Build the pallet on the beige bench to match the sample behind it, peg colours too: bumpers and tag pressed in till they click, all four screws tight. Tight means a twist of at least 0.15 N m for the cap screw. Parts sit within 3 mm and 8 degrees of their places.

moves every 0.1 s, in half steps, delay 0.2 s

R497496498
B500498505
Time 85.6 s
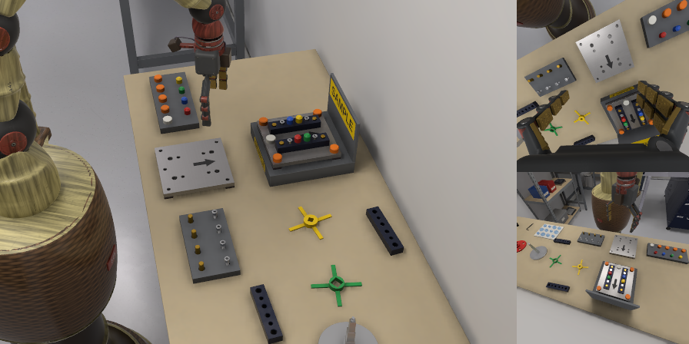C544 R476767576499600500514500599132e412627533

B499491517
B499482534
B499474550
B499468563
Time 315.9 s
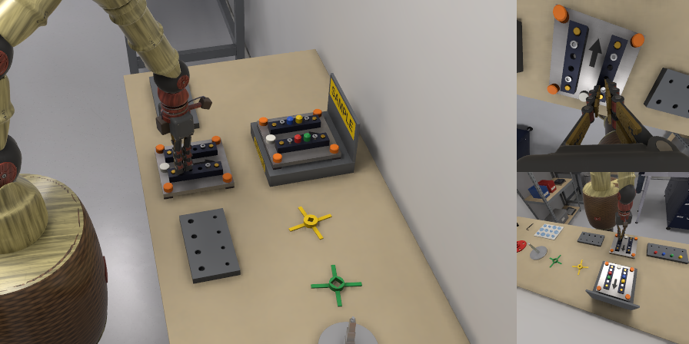C544 R454810571500600500554500416010e419650533

hold
R499500497500550500500
R499500497502598501500
R499500497502624501500
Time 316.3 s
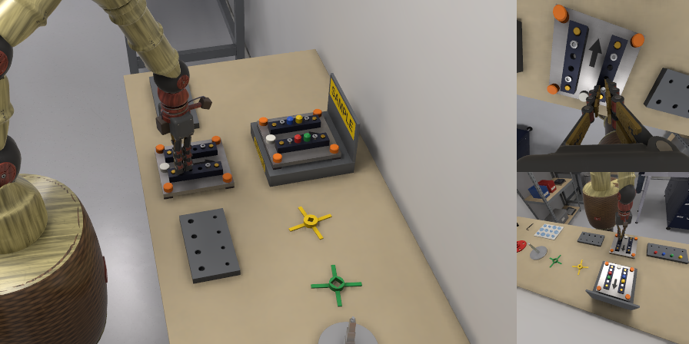C544 R454810571500600500544500410010e419650533

R499500497500626500500
R499500497500628500500
R499500497502628501500
R499500497502628501500
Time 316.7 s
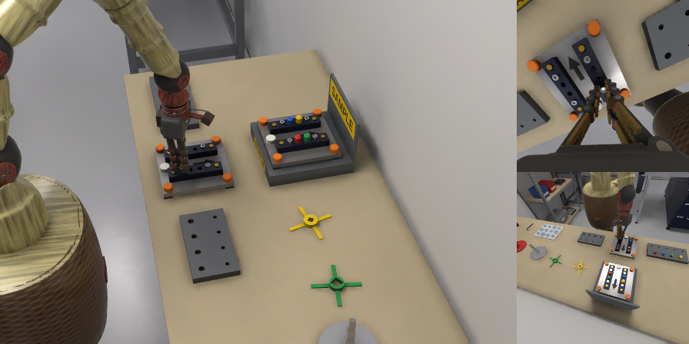C544 R455810571500600500459500409010e419650533

R499500497500626500500
R499500497500626500500
R499500497502628501500
R498500499502628501500
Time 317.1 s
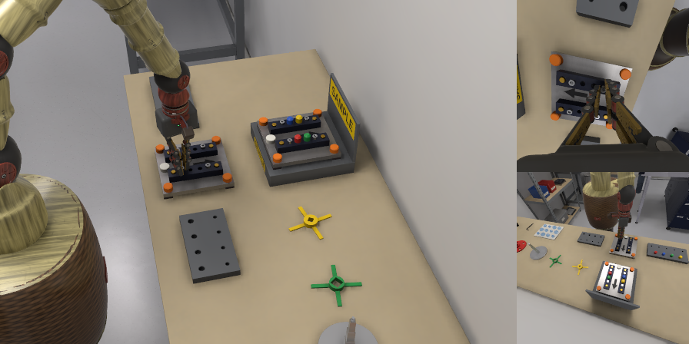C544 R455810571500600500403500475010e419650533

R497500498502626501500
R497500498502626501500
R497500498502628501500
R497500498502628501500
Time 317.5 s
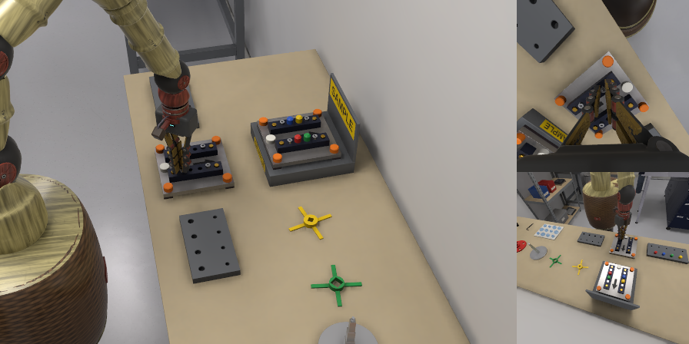C544 R455810571500600500419500559010e419650533

R498500499502628501500
R498498499502626501500
R498498499502626501500
R497498501502628501500
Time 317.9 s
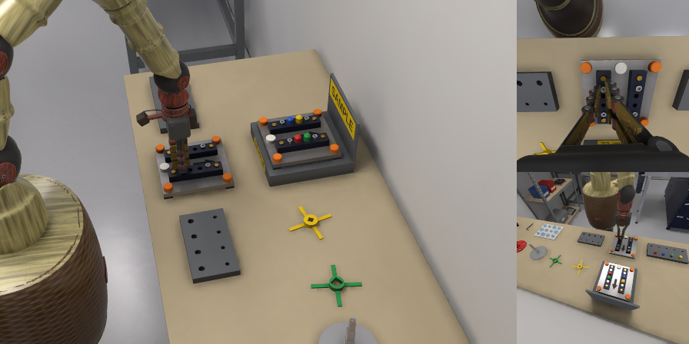C544 R454810570500600500496500600010e419650533

R497498501502628501500
R497498501503628499500
R498498499501626498500
R498498499502626501500
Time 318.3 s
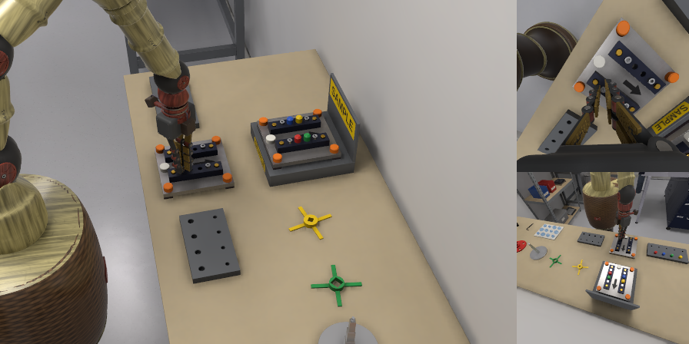C544 R454810571500600500575500566010e419650533

R500498500502626501500
R500498500502628501500
R500498500500618500500
R498498499500576500500
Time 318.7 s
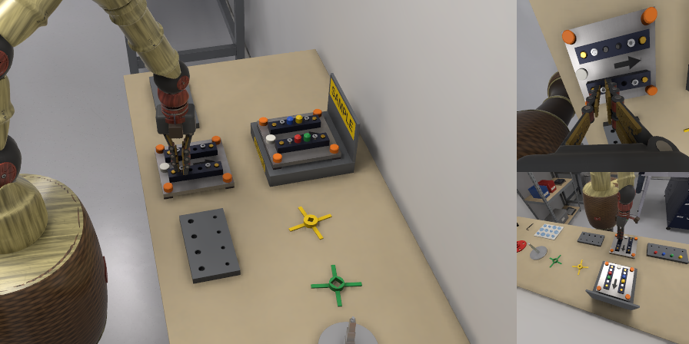C544 R454810571500600500599500483010e419650533

R498498499501532498500
hold
hold
R499498497500498500510
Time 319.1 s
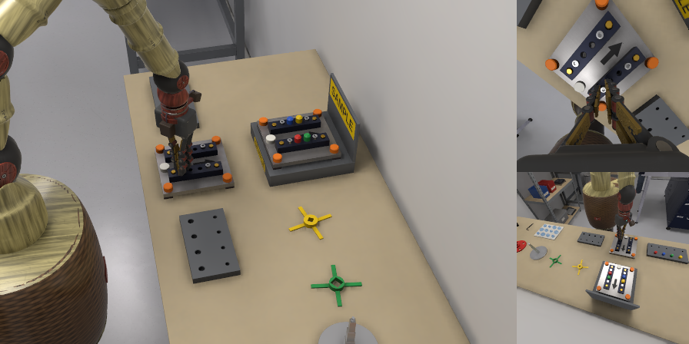C544 R454810571500600500587500450010e419650533

R499498497500498500508
hold
hold
hold
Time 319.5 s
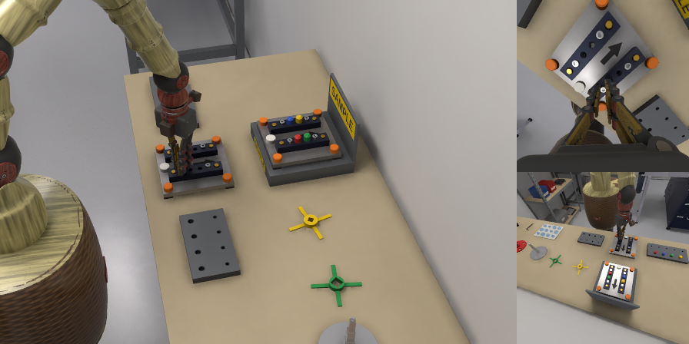C544 R454810571500600500587500451010e419650533

hold
R498498499500492500500
R498494499500450500500
R498492496500404500500
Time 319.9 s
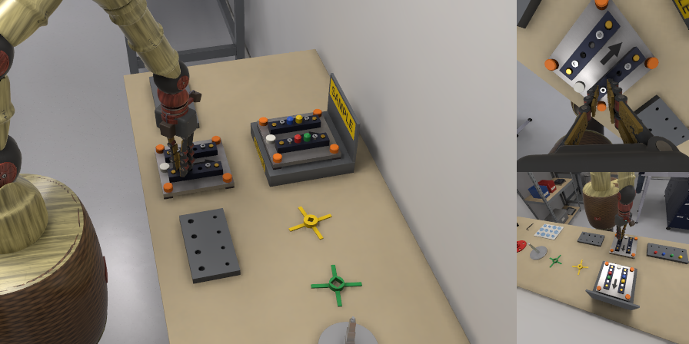C544 R454811571500600500588500452018e419650533

R498494496500380500500
R498496496500376500500
R499496497500374500500
R499496497500372500500
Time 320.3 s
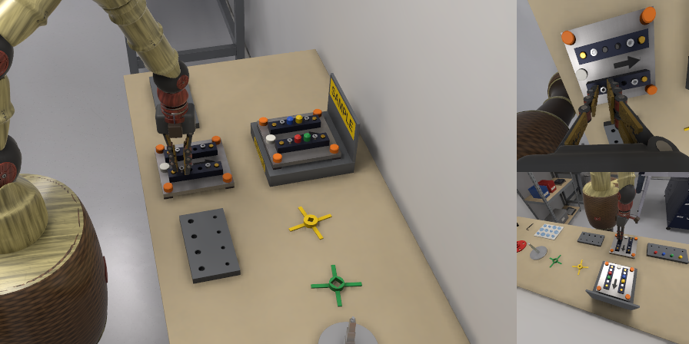C544 R454810571500600500597500526018e419649533

R499496497500372500500
R499496497500374500500
R499496497500374500500
R499498497499374497500
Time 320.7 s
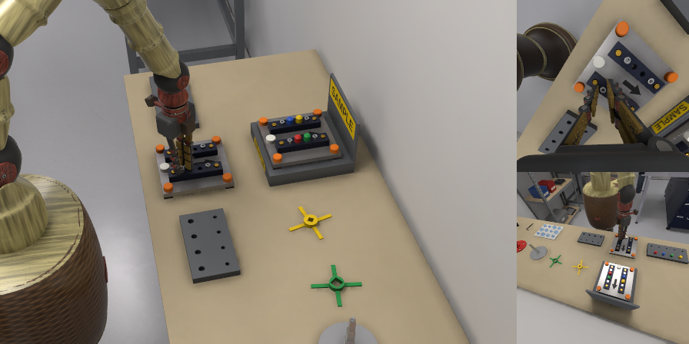C544 R454810571500600500540500592018e419649532

R499498497499374497500
R499496497500374500500
R501496498500374500500
R501496498500374500500
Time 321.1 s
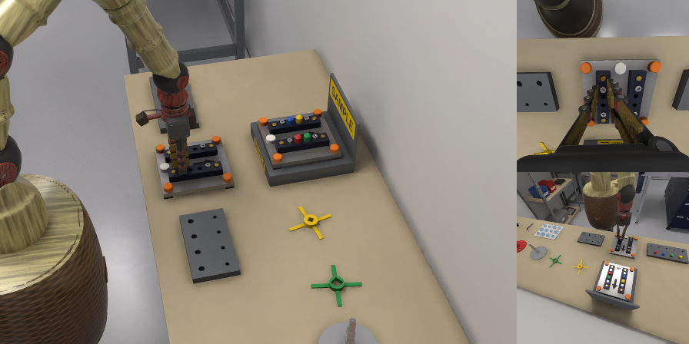C544 R454810571500600500453500588018e419649532

R498498499498374499500
R498496499498374499500
R498498499500372500500
R498496499500372500500
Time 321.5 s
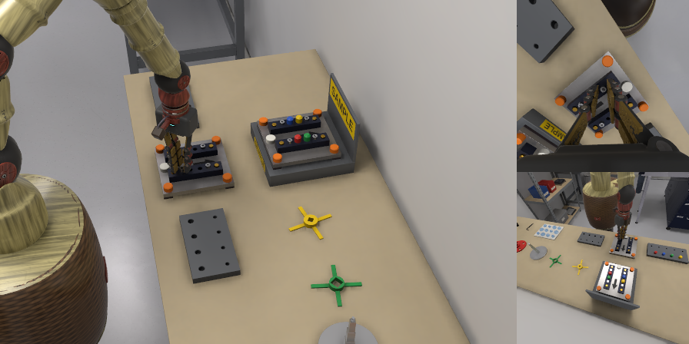C544 R455810571500600500402500519018e419650533

R498496499501374498500
R498496499501374498500
R498498499500374500500
R499498497498374499500
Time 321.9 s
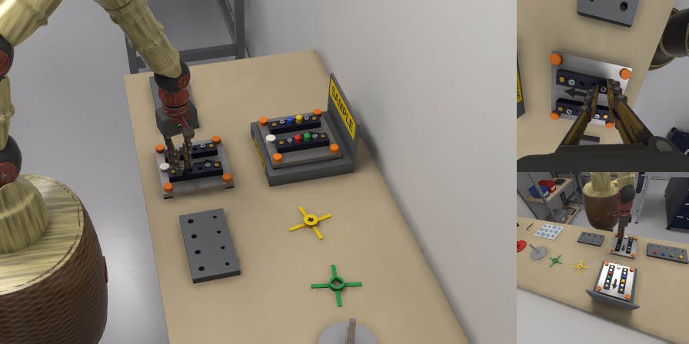C544 R455810571500600500424500435018e419649532

R498496499501374498500
R497496498501374498500
R498496496500374500500
R498498496498382499482
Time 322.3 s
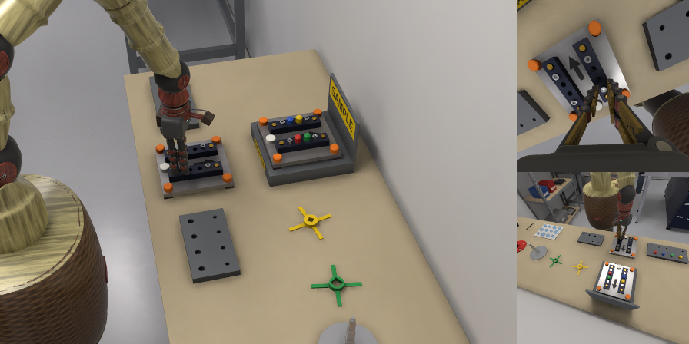C544 R454810571500600500503500400018e419649533

R498498499500422500500
R498498499500468500500
hold
hold
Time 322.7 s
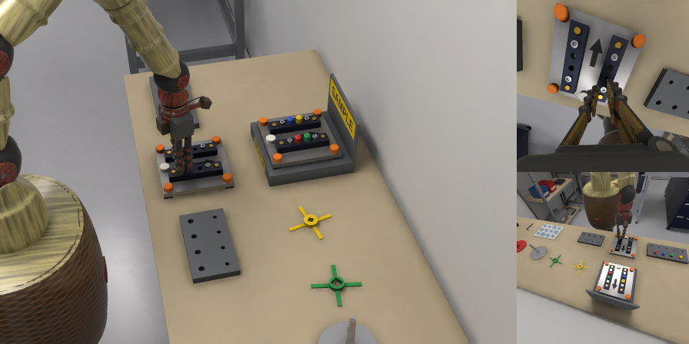C544 R454810571500600500557500418018e419650533

hold
hold
hold
hold
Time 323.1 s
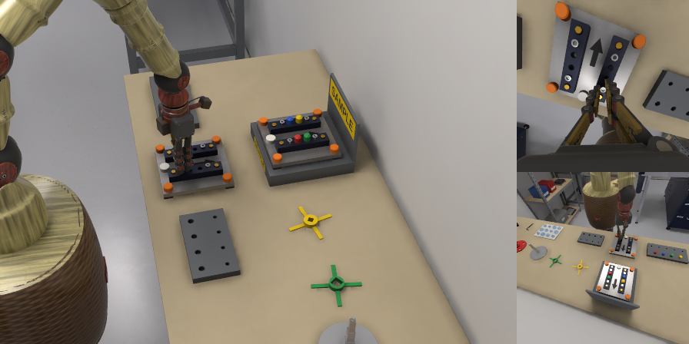C544 R454810571500600500557500418010e419650533

hold
R498496499500508500500
R498498499501550498500
R498498499503596499500
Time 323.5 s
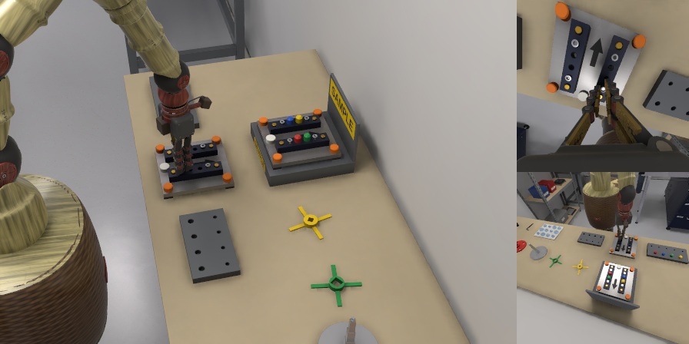C544 R454810571500600499555500416009e419650533

R499498497502620501500
R501498498502626501500
R499498497500628500500
R499498497500628500500
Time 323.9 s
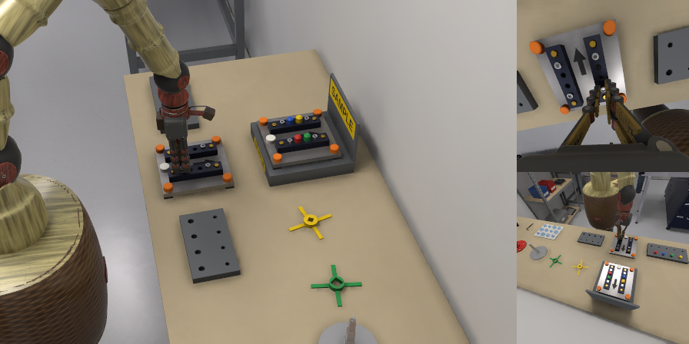C544 R454810571500600500483500402009e419650533

R499498497502626501500
R499498497502626501500
R499498497502626501500
R499498497500626500500
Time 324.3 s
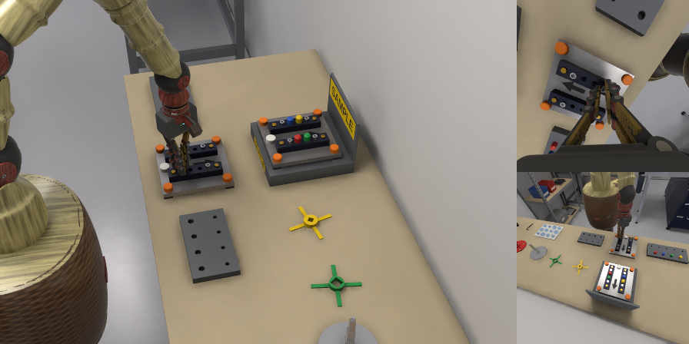C544 R455810571500600500412500452008e419650533

R498498499500626500500
R497498498502628501500
R497498498503628499500
R497498498502626501500
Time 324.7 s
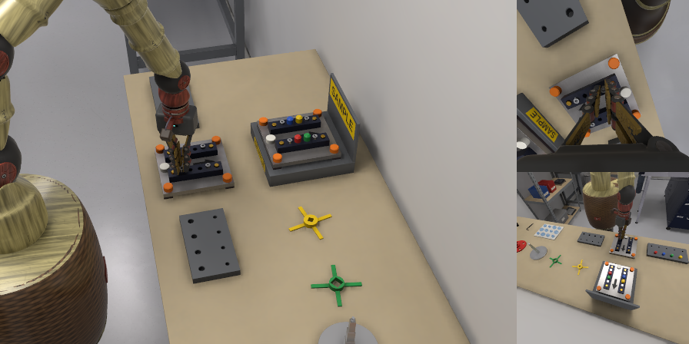C544 R455810571500600500408500539008e419650533

R497498498502626501500
R498498499502626501500
R498498499500626500500
R498498499502626501500
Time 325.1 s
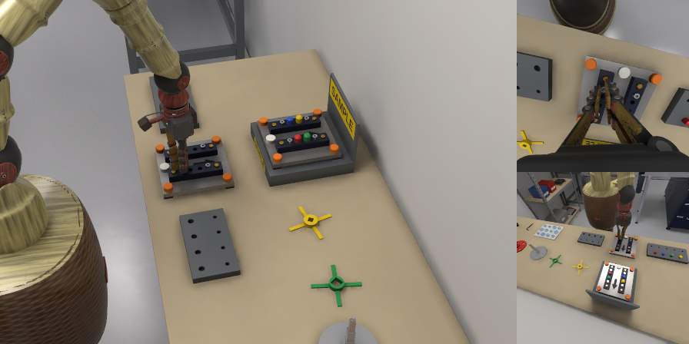C544 R455810571500600500473500596008e419650533

R498498499502626501500
R498498499503628499500
R498498499501628498500
R498498499502626501500
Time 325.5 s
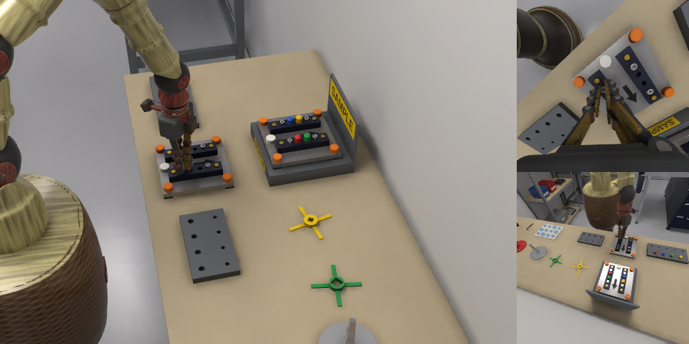C544 R454811571500600500558500581008e419650533

R498498499502626501500
R498498499500626500500
R498498499500626500500
R498498499501618498500
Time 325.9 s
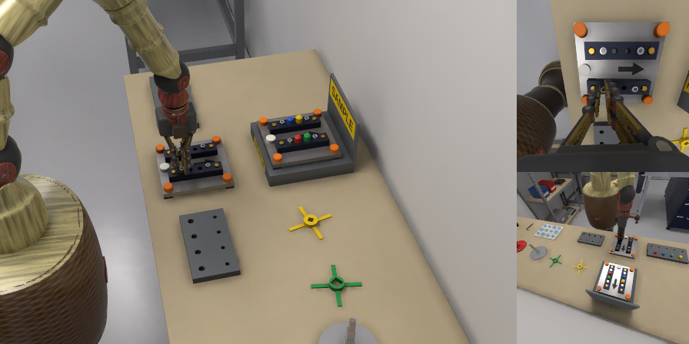C544 R454811571500600500600500505008e419650533

R498498499501578498500
hold
hold
R498498499502500501500
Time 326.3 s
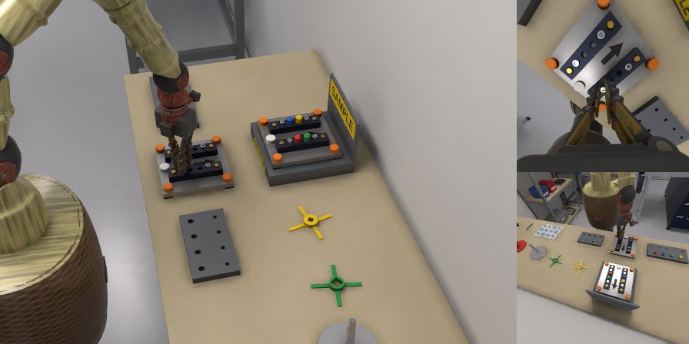C544 R454811571500600499587500451008e419650533

hold
hold
R498498499500500500510
hold
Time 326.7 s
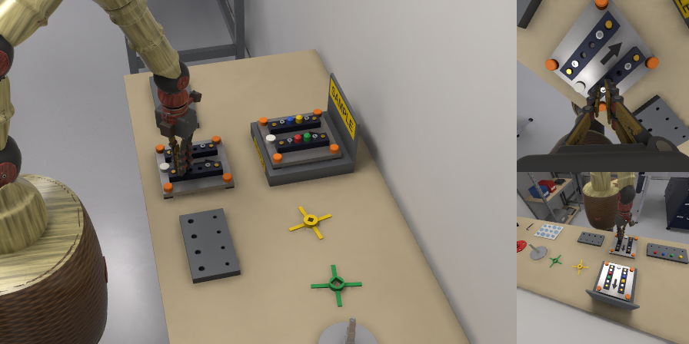C544 R454811571500600500587500450008e419650533

hold
hold
hold
hold
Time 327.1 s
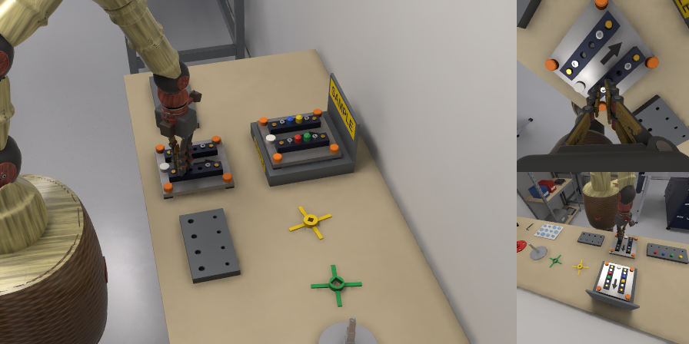C544 R454811571500600500587500450012e419650533

R499496497500492500500
R500494496500450500500
R498492496500404500500
R498494496500378500500
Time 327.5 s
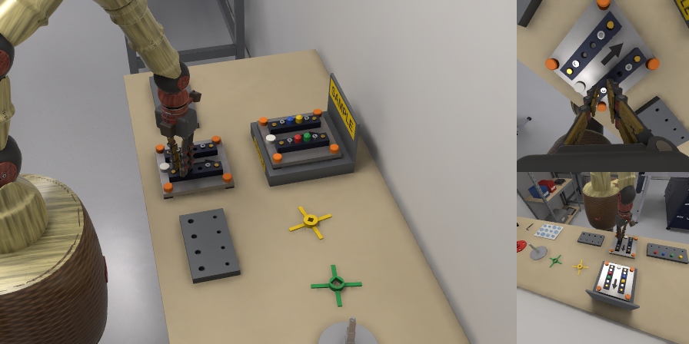C544 R454811571500600500593500462019e419650533

R499496497501374498500
R499498497500374500500
R498496496500374500500
R499496497500374500500
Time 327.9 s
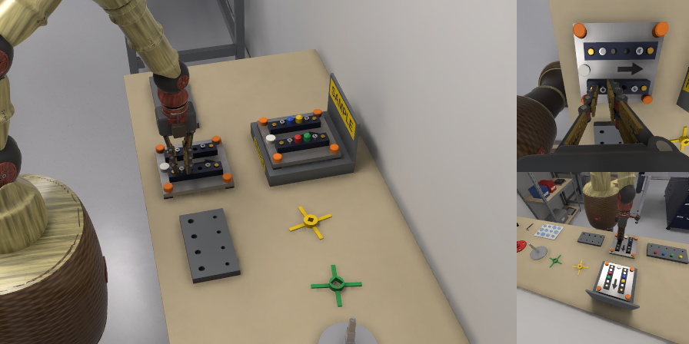C544 R454810571500600500588500547019e419650533

R499496497500374500500
R499496497500374500500
R499496497500372500500
R499498497499372497500
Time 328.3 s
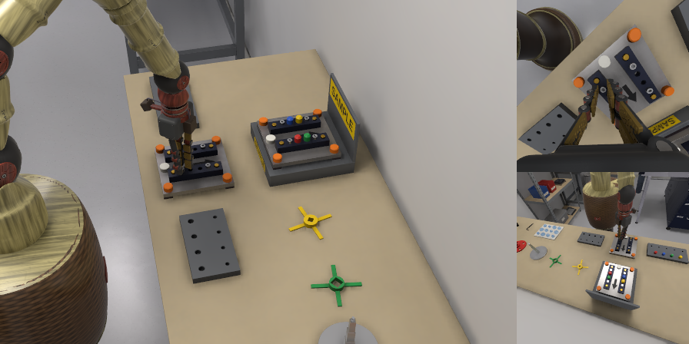C544 R454810571500600500519500598019e419650532

R501498498499374497500
R499496497500374500500
R501496498500374500500
R498496499500374500500
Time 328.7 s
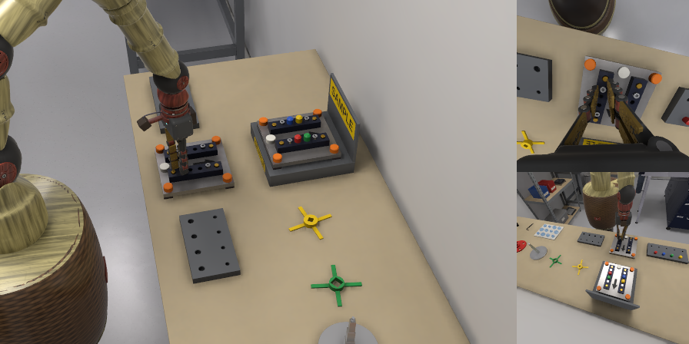C544 R455810571500600500435500576019e419650532

R498498499498374499500
R498496499498374499500
R498496499500374500500
R498496499500374500500
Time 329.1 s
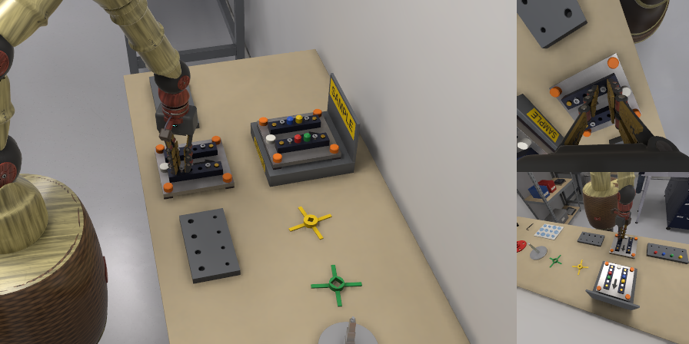C544 R455810571500600499400500497019e419650533

R499498497501374498500
R498498499501372498500
R498496499500372500500
R498496499498374499500
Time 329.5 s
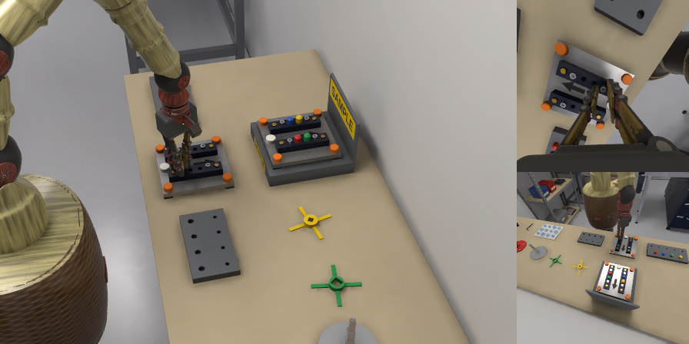C544 R455810571500600500440500420019e419650533

R498496499500374500500
R497498498500374500500
R498498496501382498481
R498498496501424498500
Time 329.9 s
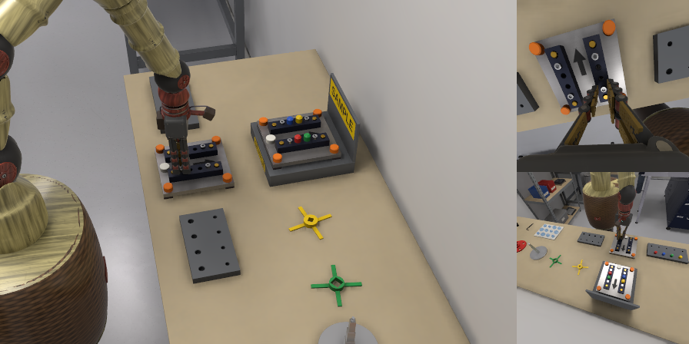C544 R454810571499600500526500403019e419650533

R499498497500468500500
hold
hold
hold
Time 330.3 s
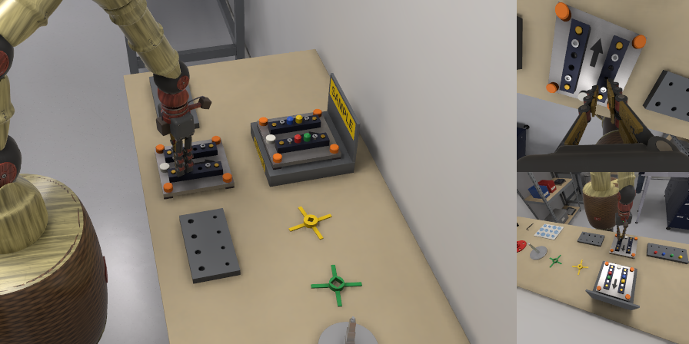C544 R454811571500600500557500418017e419650533

hold
hold
hold
hold
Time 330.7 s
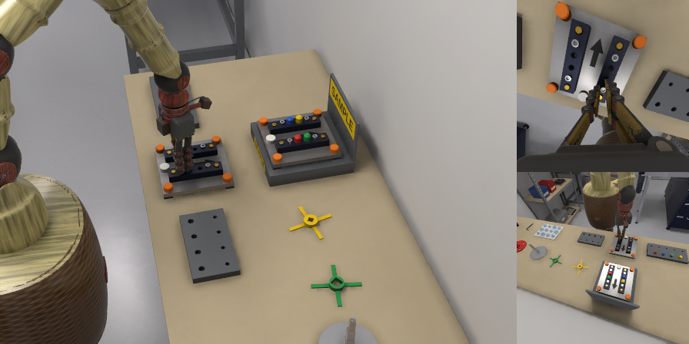C544 R454811571500600500557500418010e419650533

R498496499501508498500
R498496499501550498500
R499496497502596501500
R499496497502622501500
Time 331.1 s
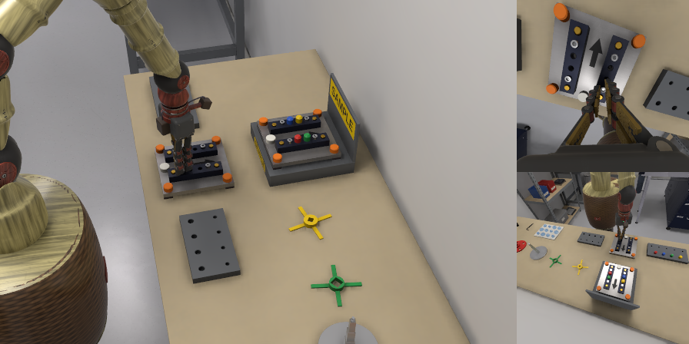C544 R454811571500600499546499411010e419650533

R499496497502626501500
R499496497500626500500
R499496497502626501500
R498496499500626500500
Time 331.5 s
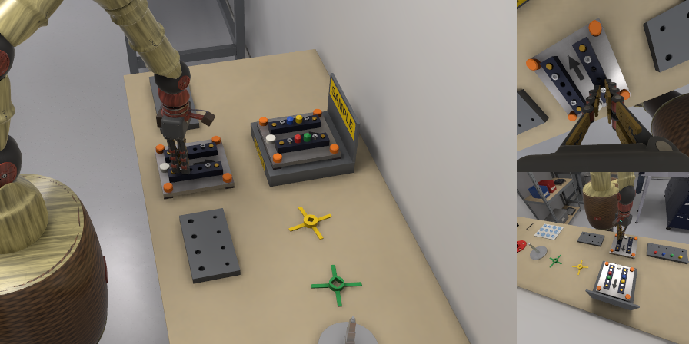C544 R455811571500600500461500408010e419650533

R498496499500626500500
R498496499500626500500
R498496499503626499500
R498496499503628499500
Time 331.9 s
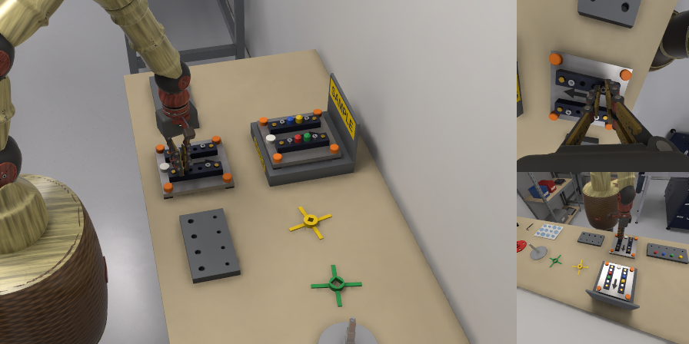C544 R455811571500600499404500473010e420650533

R498496499502628501500
R498496499502626501500
R498496499502626501500
R498496499502626501500
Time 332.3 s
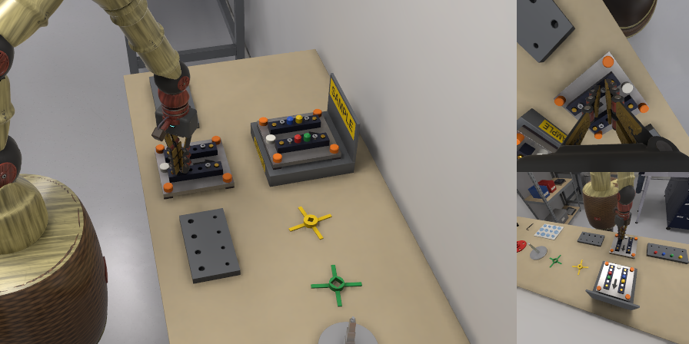C544 R455811571500600500419500559010e419650533

R498496499502626501500
R498496499502626501500
R498496499500626500500
R498496499500626500500
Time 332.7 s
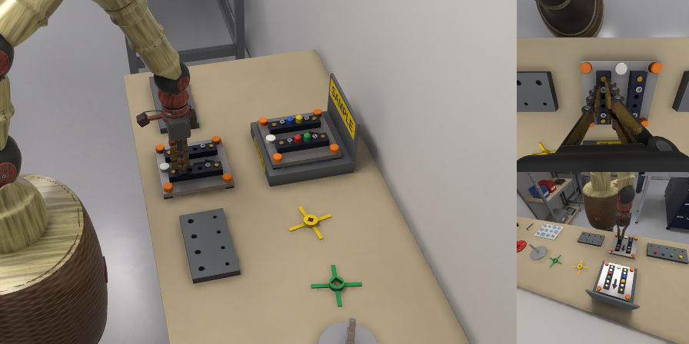C544 R454811571500600500495500600010e419650533

R498498499503628499500
R498498499503628499500
R498498499502626501500
R498498499500626500500
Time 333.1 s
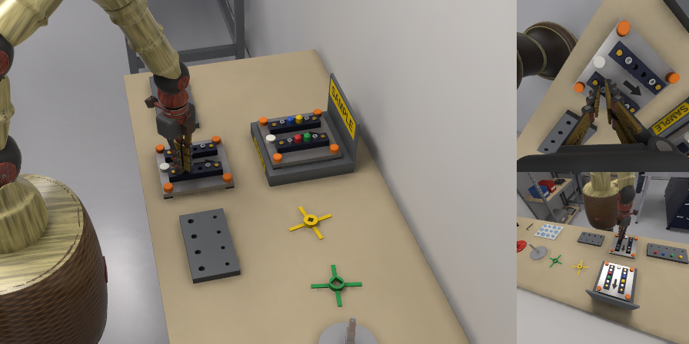C544 R454811571500600500575500566010e419650533

R498498499500626500500
R498498499500626500500
R498498499502618501500
R498498499503578499500
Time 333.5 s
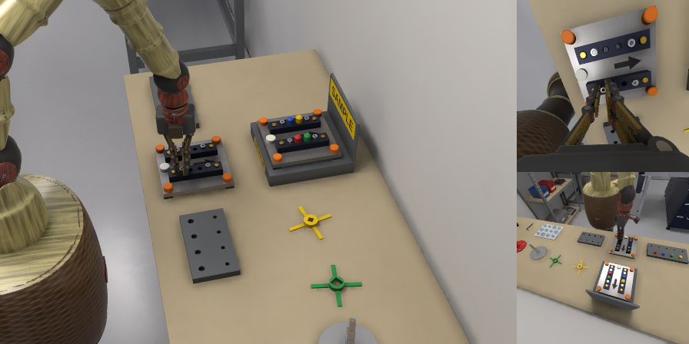C544 R454811571500600499599500483010e419650533

hold
hold
R499496497500500500500
hold
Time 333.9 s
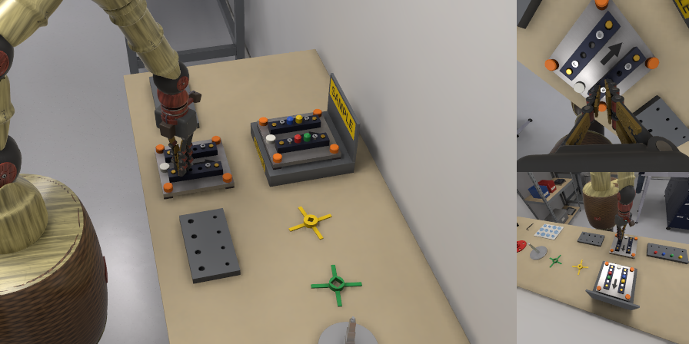C544 R454811571500600500587500451010e419650533

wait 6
R499496497500500500510
R499496497500500500508
hold
hold
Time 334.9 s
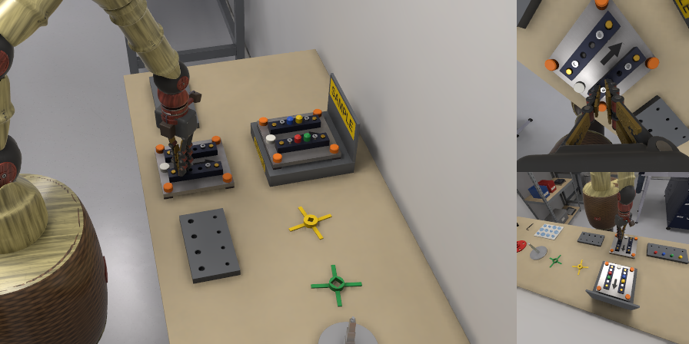C544 R454811571500600500587500451010e419650533

hold
hold
R498496496500474500500
R498494496500426500500
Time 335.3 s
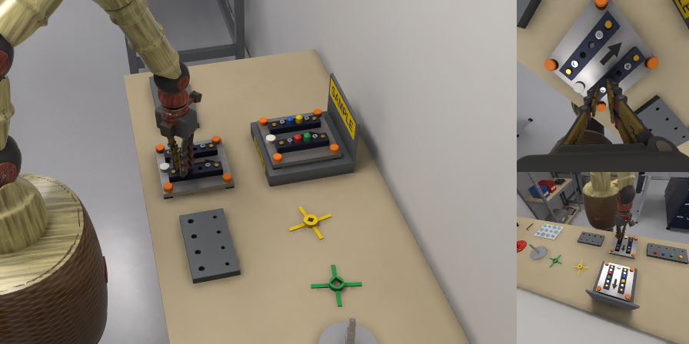C544 R454811571500600500587500451018e419650533

R498492496500388500500
R498494496500374500500
R499496497500374500500
R499498497500374500500
